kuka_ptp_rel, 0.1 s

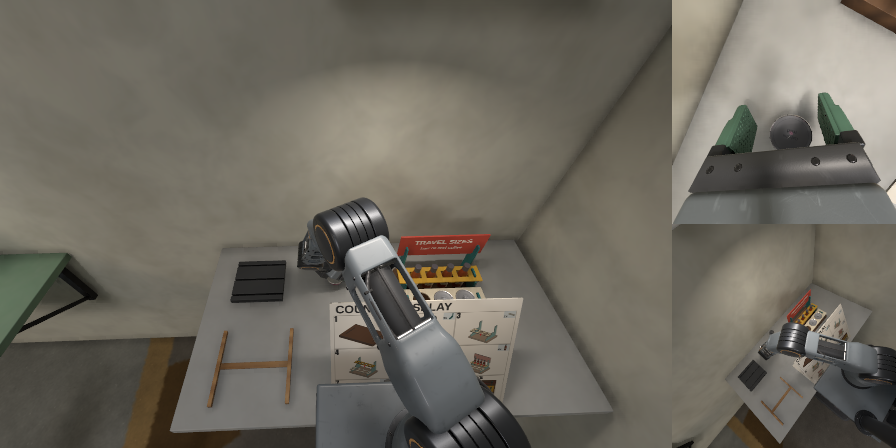R joints -27 63 89 -63 40 132, 558 129 833, 35 -46 -81, -79 -62 2, 76. Torso joints 592. Base. Camera 20 164 1620, 68 -2 -73, -3 -100 0

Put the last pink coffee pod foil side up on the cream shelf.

PTP_REL {A1 1.04, A2 -0.78, A3 -0.78, A4 7.51, A5 -0.08, A6 -3.74}
